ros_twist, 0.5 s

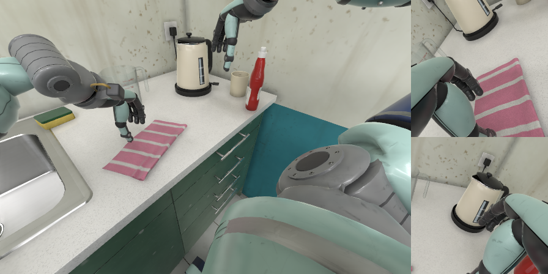R 379 -435 235, 24 4 -97, 80 -57 18, 87, tips 15 -4 124, 21 98 126, 4 98 125, -13 98 122. L 468 -200 87, 1 -7 -100, -60 80 -6, 54, tips 15 -12 124, 21 -81 125, 4 -81 125, -12 -82 122. Camera 104 -64 347, 50 -58 -64, -75 -67 1

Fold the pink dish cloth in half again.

right_twist: {linear: {x: 0.000, y: 0.000, z: 0.000}, angular: {x: 0.00, y: 0.00, z: 0.00}}
right_gripper: {position: 0.087}
right_thumb: {thumb_x: 0.000, thumb_y: 0.000, thumb_z: 0.000}
right_index: {index_x: 0.000, index_y: 0.000, index_z: 0.000}
right_middle: {middle_x: 0.000, middle_y: 0.000, middle_z: 0.000}
right_ring: {ring_x: 0.000, ring_y: 0.000, ring_z: 0.000}
left_twist: {linear: {x: -0.002, y: -0.066, z: -0.074}, angular: {x: 0.11, y: 0.03, z: -0.50}}
left_gripper: {position: 0.054}
left_thumb: {thumb_x: 0.000, thumb_y: 0.000, thumb_z: 0.000}
left_index: {index_x: 0.000, index_y: 0.000, index_z: 0.000}
left_middle: {middle_x: 0.000, middle_y: 0.000, middle_z: 0.000}
left_ring: {ring_x: 0.000, ring_y: 0.000, ring_z: 0.000}
